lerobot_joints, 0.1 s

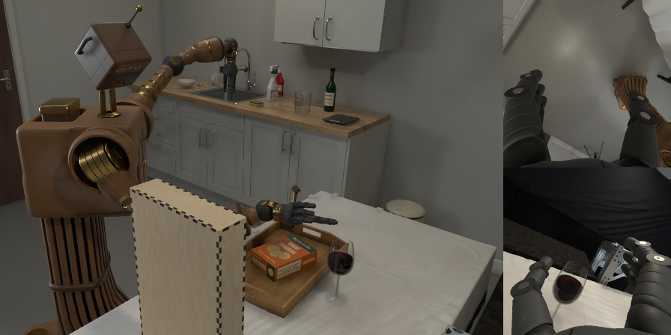R joints 28 -6 83 84 47 -47, 749 -356 995, 65 -72 25, -72 -48 51, 112, tips 0 -65 145, 23 64 147, 0 64 147, -23 64 147. L joints -34 136 37 144 -98 56, 508 687 1180, 0 0 -100, 0 -100 0, 126, tips 0 76 145, 23 -74 147, 0 -74 147, -23 -74 147. Torso joints 630. Camera 407 -1530 1618, 9 93 -36, 100 -9 3
{"right_j1.pos": 28.4, "right_j2.pos": -6.2, "right_j3.pos": 82.7, "right_j4.pos": 84.2, "right_j5.pos": 46.6, "right_j6.pos": -47.1, "right_grip.pos": 89, "right_thumb_x.pos": 0.0, "right_thumb_y.pos": -65.2, "right_thumb_z.pos": 145.3, "right_index_x.pos": 23.0, "right_index_y.pos": 63.9, "right_index_z.pos": 146.9, "right_middle_x.pos": 0.0, "right_middle_y.pos": 64.4, "right_middle_z.pos": 146.6, "right_ring_x.pos": -23.0, "right_ring_y.pos": 63.9, "right_ring_z.pos": 146.5, "left_j1.pos": -33.6, "left_j2.pos": 136.2, "left_j3.pos": 37.4, "left_j4.pos": 144.3, "left_j5.pos": -98.0, "left_j6.pos": 56.1, "left_grip.pos": 100, "left_thumb_x.pos": 0.0, "left_thumb_y.pos": 75.7, "left_thumb_z.pos": 144.9, "left_index_x.pos": 23.0, "left_index_y.pos": -74.1, "left_index_z.pos": 146.5, "left_middle_x.pos": 0.0, "left_middle_y.pos": -74.1, "left_middle_z.pos": 146.5, "left_ring_x.pos": -23.0, "left_ring_y.pos": -74.1, "left_ring_z.pos": 146.5, "t1.pos": 629.7}

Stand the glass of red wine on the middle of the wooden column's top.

{"right_j1.pos": 29.6, "right_j2.pos": -8.6, "right_j3.pos": 80.3, "right_j4.pos": 90.3, "right_j5.pos": 53.9, "right_j6.pos": -39.9, "right_grip.pos": 89, "right_thumb_x.pos": 0.0, "right_thumb_y.pos": -66.0, "right_thumb_z.pos": 145.1, "right_index_x.pos": 23.0, "right_index_y.pos": 63.1, "right_index_z.pos": 146.9, "right_middle_x.pos": 0.0, "right_middle_y.pos": 64.7, "right_middle_z.pos": 146.8, "right_ring_x.pos": -23.0, "right_ring_y.pos": 63.6, "right_ring_z.pos": 146.6, "left_j1.pos": -33.6, "left_j2.pos": 136.2, "left_j3.pos": 37.4, "left_j4.pos": 144.3, "left_j5.pos": -98.0, "left_j6.pos": 56.1, "left_grip.pos": 100, "left_thumb_x.pos": 0.0, "left_thumb_y.pos": 75.7, "left_thumb_z.pos": 144.9, "left_index_x.pos": 23.0, "left_index_y.pos": -74.1, "left_index_z.pos": 146.5, "left_middle_x.pos": 0.0, "left_middle_y.pos": -74.1, "left_middle_z.pos": 146.5, "left_ring_x.pos": -23.0, "left_ring_y.pos": -74.1, "left_ring_z.pos": 146.5, "t1.pos": 629.7}
